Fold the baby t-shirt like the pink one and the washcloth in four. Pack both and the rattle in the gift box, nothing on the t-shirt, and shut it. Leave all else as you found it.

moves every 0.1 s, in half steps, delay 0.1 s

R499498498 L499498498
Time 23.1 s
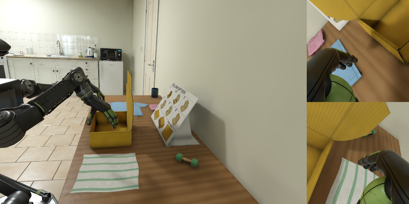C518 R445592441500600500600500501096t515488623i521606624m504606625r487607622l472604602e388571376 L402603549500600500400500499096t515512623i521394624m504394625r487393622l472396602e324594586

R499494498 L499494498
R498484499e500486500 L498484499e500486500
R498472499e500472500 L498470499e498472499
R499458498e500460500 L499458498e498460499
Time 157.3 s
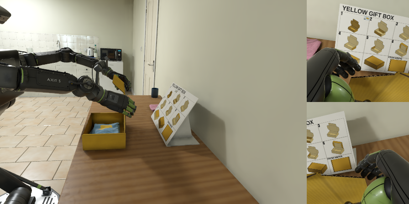C518 R469574445511567573599500485058t515510624i521583625m504583625r488584622l473586609e384527361 L453573539534567434411500455058t515490624i521417625m504417625r487417622l473415609e344530586

hold
hold
L498498499
hold
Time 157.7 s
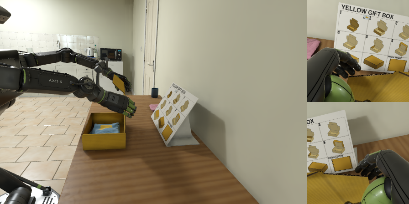C518 R469574446511567573599500485058t515510624i521583625m504583625r488584622l473586609e385527362 L453574538534567434411500454058t515490624i521417625m504417625r487417622l473415609e344530585

L499500502
R498498501
hold
hold
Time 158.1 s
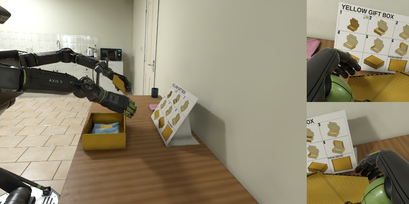C518 R469574446511567573599500485058t515510624i521583625m504583625r488584622l473586609e385527362 L454574538534567434411500455058t515490624i521417625m504417625r487417622l473415609e344530585

hold
Rt500506500i500494500m500496500r500495500l500496500 Lt500494500i500505500m500505500r500505500l500505500
R498496499
Rm500496500l500496500 Li500505500m500505500r500505500l500505500
Rt500504500i500495500m500496500r500495500l500496500 Lt500496500i500505500m500505500r500505500l500505500
Rt500504500i500495500m500496500r500495500l500496500 Lt500496500i500505500m500505500r500505500l500505500
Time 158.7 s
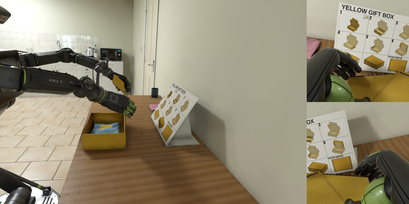C518 R469574446511567573599500485048t515516624i521578625m504580625r488579622l473582609e385527362 L454574538534567434411500454048t515485624i521422625m504422625r487421622l473420609e344530585

Rm500496500r500495500l500496500 Lt500496500i500505500m500505500r500505500l500505500
Rt500503500i500496500m500496500r500494500l500496500 Lt500496500i500505500m500505500r500505500l500505500
Rt500503500i500496500m500496500r500494500l500496500 Lt500496500i500505500m500505500r500505500l500505500
Rt500503500i500496500m500496500r500494500l500496500 Lt500496500i500505500m500505500r500505500l500505500
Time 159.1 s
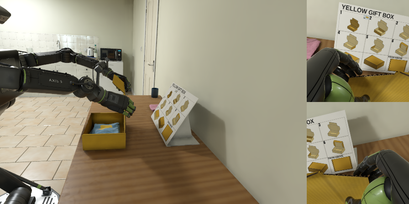C518 R469574446511567573599500485039t515519624i521573625m504575625r488573622l473577609e385527362 L454574538534567434411500454038t515480624i521428625m504428625r487427622l473426609e344530585

Rt500504500i500496500m500496500r500494500l499496500 Lt500496500i500505500m500505500r500506500l500505500
Rt500504500i500496500m500496500r499494500l499496500 Lt500496500i500505500m500505500r500506500l500505500
Rt500504500i500496500m500496500r499494500l500496500 Lt500495500i500505500m500505500r500506500l500505500
Rt500504500i500496500m500496500r500494499l500495500 Lt500495500i500505500m500505500r500506500l500505500
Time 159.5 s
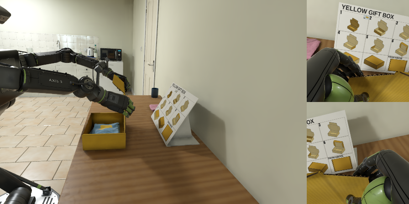C518 R469574446511567573599500485031t515523624i521568625m504570625r488566622l472572609e385527362 L454574538534567434411500454027t515476624i521434625m504434625r487434622l472432609e344530585

Rt500504500i500496500m500496500r500499499l500495500 Lt500495500i500505500m500505500r500506500l500505500
Rt500504500i500496500m500496500l500495500 Lt500495500i500505500m500505500r500506500l500505500
Rt499504500i500496500m500496500r500501500l500494500 Lt500495500i500505500m500505500r500506500l500505500
Rt499504500i500496500m500496500l500494500 Lt500495500i500505500m500505500r500506500l500505500
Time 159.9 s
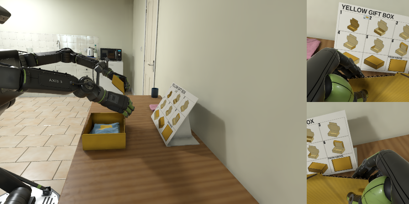C518 R469574446511567573599500485021t516528624i521563625m504565625r487563621l472566609e385527362 L454574538534567434411500454015t515470624i521440625m504440625r487441622l472438609e344530585

Rt500504500i500496500m500496500l500494500 Lt500495500i500505500m500505500r500500499l500505500
Rt500504500i500496500m500496500l500494500 Lt500495500i500506500m500505500l500505500
Rt500504500i500496500m500496500l500494500 Lt500500499i500506500m500505500l500504500
Rt500504500i500495500m500496500l500494500 Lt500494498i500502499m500501499r500501500l500504500
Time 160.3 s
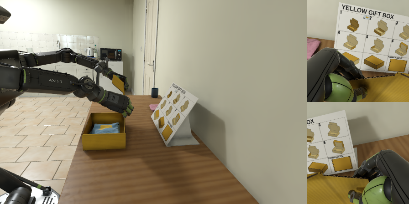C518 R469574446511567573599500485012t515532624i521558625m504560625r487563622l472559609e385527362 L454574538534567434411500455005t515466625i521446626m504446626r487443622l472444609e344530585

Rt500504500i500495500m500496500 Lt501489496i500503497m500501498
Rt500504500i500495500m500501500 Lt502484495i500505496m500502498r501502500
Rt500504500m500501500 Lt502487496r501503499
Rt500505500i500499500 Lt502487496i500505498m501505498r501504498l500502500
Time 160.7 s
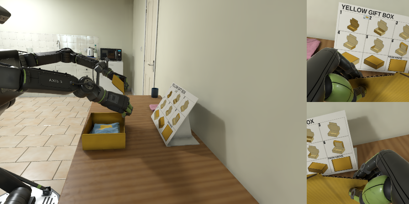C518 R469574446511567573599500485003t515537624i521553626m504557625r487563622l472553609e385527362 L454574538534567434411500455000t515463624i521450625m504446625r487442622l472448609e344530585

Rt500501500i500498499l500498500 L498496499
Rt500505498i499495498m500498499r500499500 L498496499500498500500e503492497
Rt501510496i499491497m500497499 Li499505498m500505498r500503499
Rt501513495i499490497m500496499r500498499
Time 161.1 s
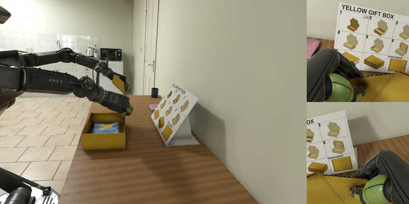C518 R469574446511567573599500485002t515539625i521553626m504558625r487563622l472552610e385527362 L454574538534567434411500454000t515462624i521450624m504446625r488443622l472450609e344530585

Ri499490496m500497499
Ri499490496m500496499
Rt502513496i499490496
Rt502513495
hold
R496498501500506500500 L496498499500494500500
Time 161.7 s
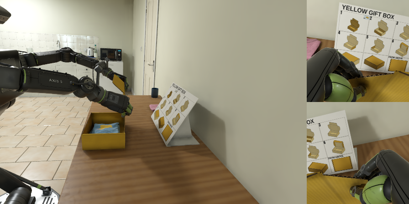C518 R469574446511567573599500485000t515540624i521552626m504556625r487561621l472551609e385527362 L454574538534567434411500454000t515462624i521450624m504447625r487443622l472450609e344529585

R495498503500516500500 L493498496500482500500
R493496504500526500500 L488498492500474500500
R487496502500532500500 L486496492500470500500
R480498505500532500500 L482496489500466500500
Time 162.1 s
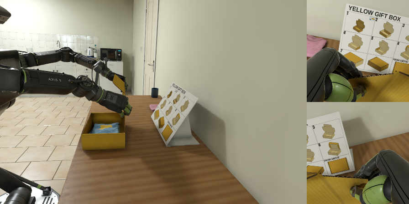C518 R468574446519567572597500474000t514540624i521552626m504557625r487562621l473551609e385529362 L453574538541567438417500445000t515462624i521450624m504447625r487443622l472450609e344529586

R476498505500532500500 L479496486500466500500
R472498509500534500500e514502517 L478496481498466499500i500504498m500506497r501505498e515504492
R471498513502534501500e519498526 L480496475498466499500
R472498519502532501500 L481496472500468500500
